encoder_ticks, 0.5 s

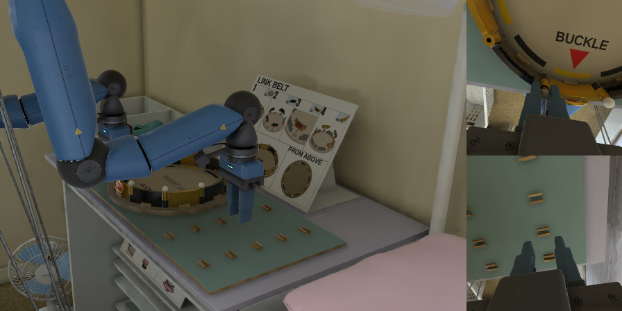R joints 11 2 107 0 -109 -11, 436 -286 112, 0 0 -100, 0 -100 0, 30. L joints -13 -12 116 0 -104 13, 349 154 81, 0 0 -100, 0 -100 0, 13. Torso joints 723. Base. Camera -214 -1191 648, 54 77 -34, 82 -57 2
2175,2074,3263,2049,806,1923,30,1899,1907,3367,2045,870,2196,13,723,0,0,2048

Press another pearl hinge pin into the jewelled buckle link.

2175,2075,3262,2049,806,1923,30,1900,1906,3353,2046,885,2195,0,723,0,0,2048
